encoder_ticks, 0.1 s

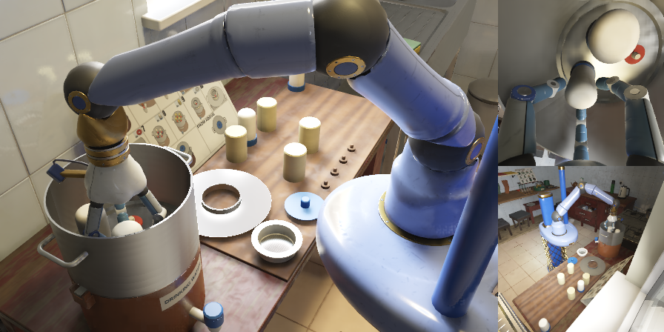R joints -82 43 -47 85 36 69 111, 369 415 245, -6 3 -100, 10 -99 -4, 54, tips 0 -35 147, 30 17 146, -30 18 146. Torso joints 585. Base. Camera -144 671 805, 54 -57 -62, -73 -68 -1
1118,2534,1508,3016,2463,2833,3315,54,0,-35,147,30,17,146,-30,18,146,585,0,0,2048

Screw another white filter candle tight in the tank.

1118,2534,1508,3016,2463,2833,3315,44,0,-30,147,26,15,146,-26,15,146,585,0,0,2048
